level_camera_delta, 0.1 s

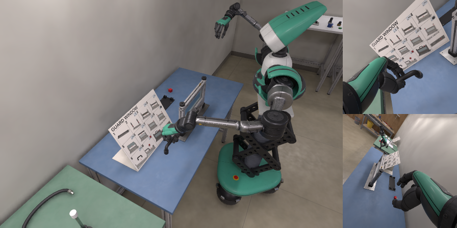R 343 578 1516, -19 97 -18, -69 -26 -67, 44, tips 15 17 124, 23 76 126, 6 76 125, -10 40 66, -21 39 60. L -11 811 737, -1 100 0, 88 1 -48, 10, tips 15 -32 124, 24 -57 125, 6 -58 125, -10 -42 57, -22 -41 52. Base. Camera 1791, -1 65 76, 100 1 0

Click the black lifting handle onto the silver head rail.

R500500500500500500501t500500500i500500500m500500500r500500500l500500500 L512448533500500499490t503480493i498511496m500508496r500499499l500500499 B500500500
